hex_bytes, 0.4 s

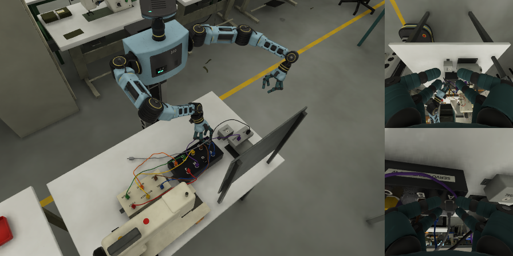R 149 1216 737, 36 87 -34, 68 0 73, 20, tips 19 -19 109, 19 18 108, -19 21 131, -19 -21 131. L 520 1052 1007, -39 87 -31, 61 -1 -79, 24, tips 19 20 109, 19 -20 109, -19 -21 131, -19 21 131. Base. Camera 1306, 5 83 56, 100 -6 0

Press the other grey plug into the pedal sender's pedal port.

7E37BA52E8178957ACD09800800800800800800800800800800800800800800800800800800CA4800800800800800800800800800800800800800800800
